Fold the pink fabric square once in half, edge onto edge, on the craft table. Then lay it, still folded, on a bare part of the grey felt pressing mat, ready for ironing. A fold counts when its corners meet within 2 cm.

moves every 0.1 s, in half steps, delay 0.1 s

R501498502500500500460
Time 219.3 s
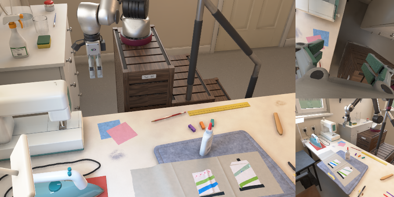C539 R447674513500600501481499598112

R509504492500496500460
R519514477500488500460
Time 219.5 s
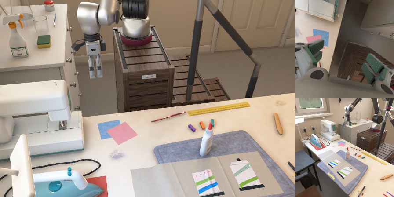C539 R447674513500600501481499598112

R532528456500484500500
R543540440498482501500
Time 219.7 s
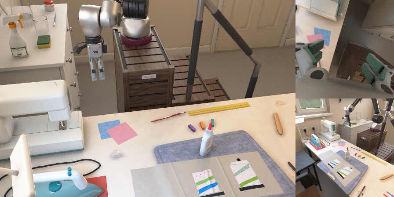C539 R449676510500600501476499597109

R551548428498482501460
R553550425497482499460
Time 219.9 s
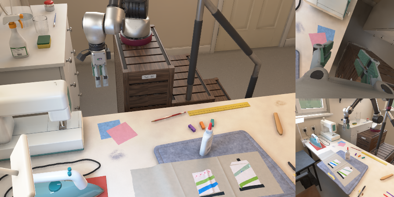C539 R452679505500600502472498596075

R551550426497482499460
R554550426497482499460
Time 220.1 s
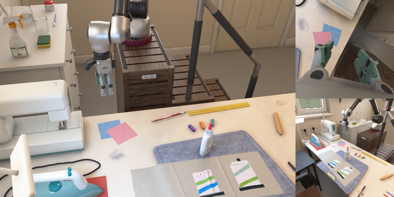C539 R457685498500600501466498594072

R554550426497482499460
R553550425497482499474
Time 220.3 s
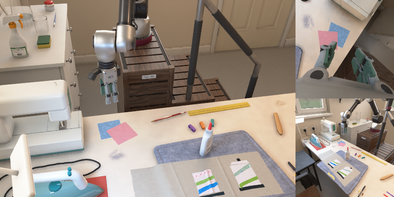C539 R463691488500600501459499591043

R551548426497482499500
R551548426497482499500
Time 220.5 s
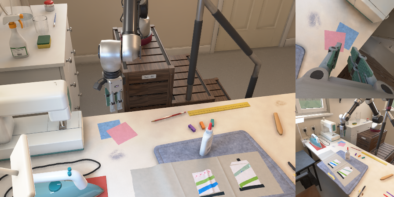C539 R468697481500600501453499588030

R549546429497482499500
R544542437497482499500
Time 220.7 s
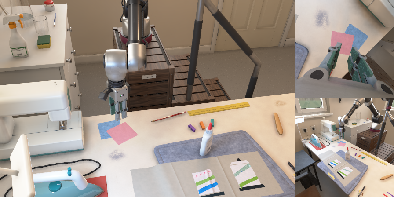C539 R473702473500600501448499585030

R536532451497486499500
R529524462
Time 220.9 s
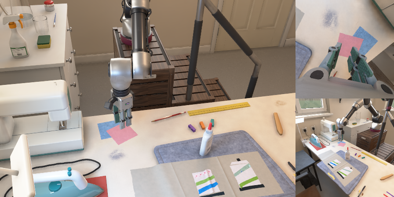C539 R478706467500600501443499582030

R518514475
hold
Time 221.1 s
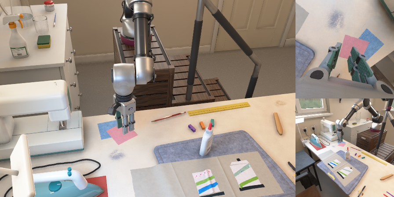C539 R480709463500600501441500581030

hold
hold
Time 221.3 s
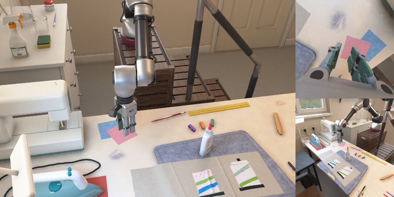C539 R480710462500600500441500581030

hold
hold
hold
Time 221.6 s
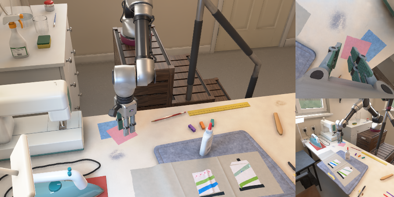C539 R480709462500600500441500581030

R501494502
R502492503
hold
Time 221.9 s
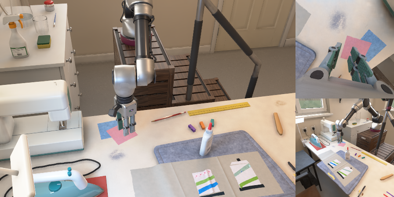C539 R480709462500600500441500581030

hold
hold
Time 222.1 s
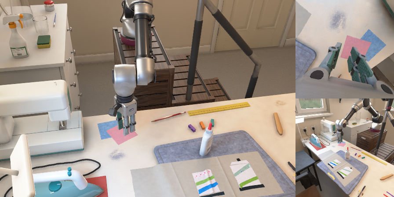C539 R480709463500600500441500581030

R502510503
R503524505
R504538507
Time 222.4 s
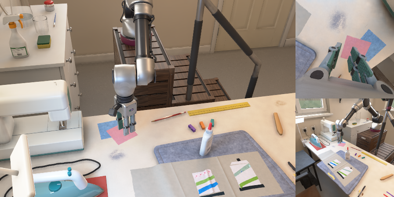C539 R480709463500600500441500581030

R504540507
R502536508
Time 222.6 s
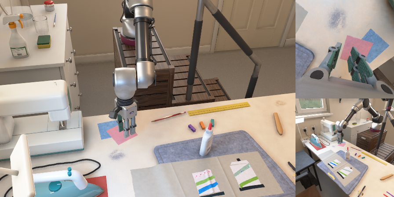C539 R481713463500600500441500581030

R502530508
R503524505
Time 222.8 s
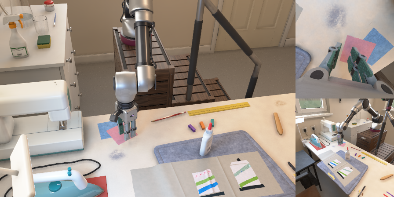C539 R481718464500600500441500581030

R502522503
R501520502
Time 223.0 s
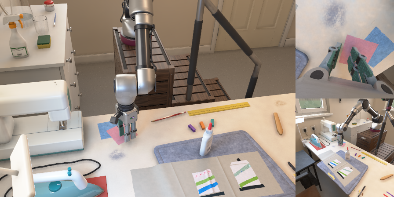C539 R481721464500600500441500581030

R501514502
R501506502
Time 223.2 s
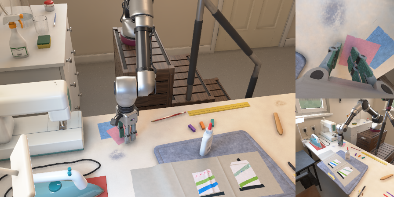C539 R481723464500600500441500581030

R501506502500500500493
hold
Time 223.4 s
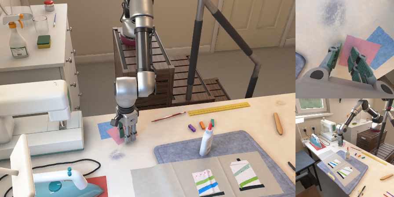C539 R481723464500600500441500581030

hold
hold
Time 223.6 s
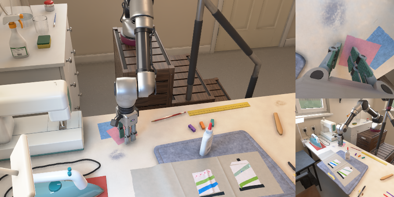C539 R481723464500600501441499581031

hold
hold
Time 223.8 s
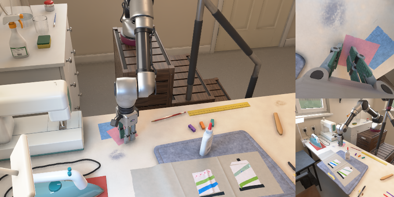C539 R481723464500600501441499581024

R500506504497500499493
R499506505
